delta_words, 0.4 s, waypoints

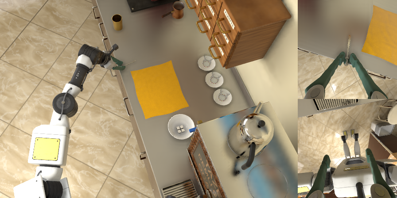R -19 1309 62, -34 93 -11, 31 1 -95, 124. L -164 1573 930, 48 84 25, 46 0 -89, 18. Camera 1591, 0 91 41, 100 0 0

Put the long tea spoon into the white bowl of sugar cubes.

R away 1 tipaway 0 L left 15 down 3 near 7 tipaway 0 close 2
